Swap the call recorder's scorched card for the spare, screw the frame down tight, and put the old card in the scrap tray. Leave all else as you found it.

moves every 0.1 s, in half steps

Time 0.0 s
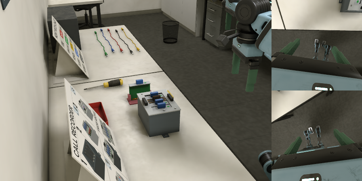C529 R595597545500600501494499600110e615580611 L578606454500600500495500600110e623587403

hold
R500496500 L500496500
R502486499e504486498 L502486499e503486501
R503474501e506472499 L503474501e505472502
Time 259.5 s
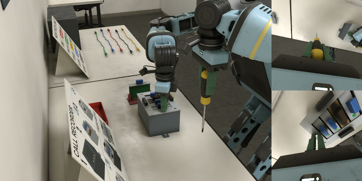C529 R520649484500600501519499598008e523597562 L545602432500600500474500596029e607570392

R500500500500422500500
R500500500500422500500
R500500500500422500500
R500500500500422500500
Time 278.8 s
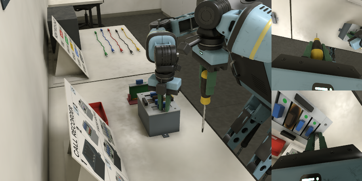C529 R520649485500600499591500459015e523598562 L545602432500600500474500596029e607570392

R500500500500500500497
hold
R500500500500500500497
hold
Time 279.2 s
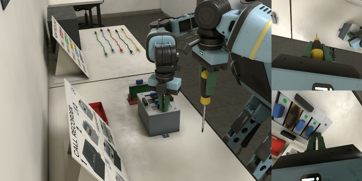C529 R520649485500600499591500459009e523598562 L545602432500600500474500596029e607570392

R500500500500500500497
hold
hold
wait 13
R500500500500482500500
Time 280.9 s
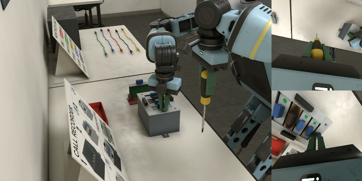C529 R520649485500600499591500459008e523598562 L545602432500600500474500596029e607570392

R500500500500450500500
R500500500500430500500
R500500500500424500500
R500500500500422500500
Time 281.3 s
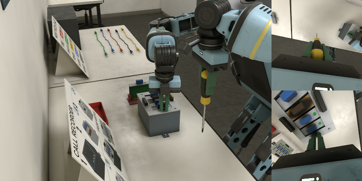C529 R520649485500600499600500497008e523597562 L545602432500600500474500596029e607570392

R500500500500422500500
R500500500501422502500
R500500500501422502500
R500500500500422500500
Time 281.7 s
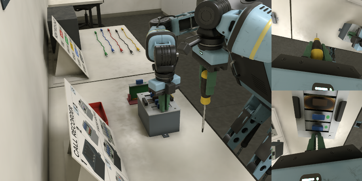C529 R520649484500600500580500560008e523596562 L545602432500600500474500596029e607570392

R500500500500422500500
R500500500500422500500
R500500500500422500500
R500500500500422500500
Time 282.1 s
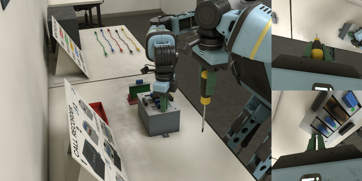C529 R520649484501600500532500595008e523595562 L545602432500600500474500596029e607570392

R500500500500422500500
R500500500500422500500
R500500500500422500500
R500500500500422500500
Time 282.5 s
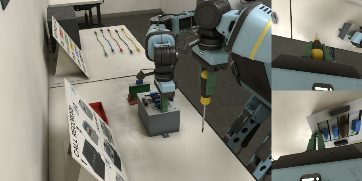C529 R520649484501600500473500596008e523594562 L545602432500600500474500596029e607570392

R500500500500422500500
R500500500500422500500
R500500500500422500500
R500500500500422500500
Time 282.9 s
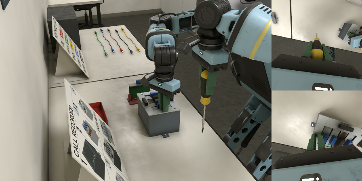C529 R521649484500600501423500564008e523593562 L545602432500600500474500596029e607570392

R500500500500440500500
R500500500500472500500
hold
hold
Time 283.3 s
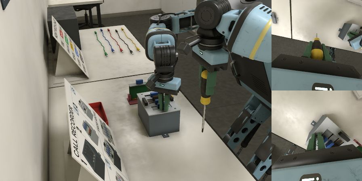C529 R521649485500600501409500541008e523593562 L545602432500600500474500596029e607570392

R500500500500500500500
hold
R500498500
hold
R500500500
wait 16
R500500500500500500507
hold
hold
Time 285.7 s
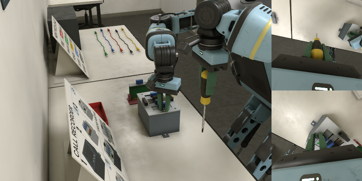C529 R521649484500600501409500541015e523593561 L545602432500600500474500596029e607570392

hold
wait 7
R500500500500506500500
R500500500500528500500
R500500500500550500500
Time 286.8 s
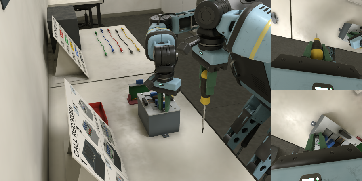C529 R521649484500600501416500554015e523593561 L545602432500600500474500596029e607570392

R500500500500560500500
R500500500500560500500
R500500500500560500500
R500500500500560500500
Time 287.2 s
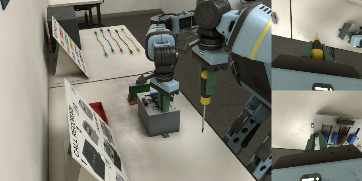C529 R521649484500600501444500583015e523594562 L545602432500600500474500596029e607570392

R500500500500560500500
R500500500500560500500
R500500500500562500500
R501500502500560500500
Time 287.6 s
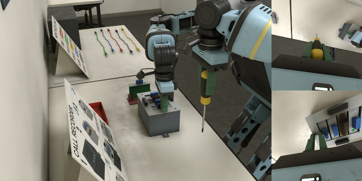C529 R520649484501600500487500599015e523594562 L545602432500600500474500596029e607570392

R501500502500560500500
R500500500500560500500
R499500498500560500500
R501500497498560501500
